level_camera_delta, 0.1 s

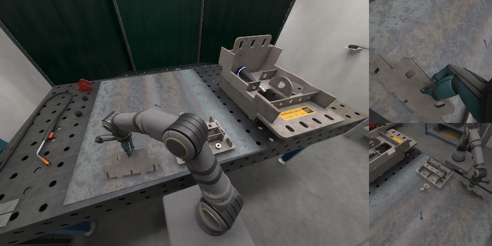R -267 546 300, 11 83 -54, -16 55 82, 0, tips 12 37 103, 17 42 104, 3 46 104. Base. Camera 628, 0 73 69, 100 0 0

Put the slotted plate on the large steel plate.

R498521515496500500500t504522489i499484492m501491496 B500500500
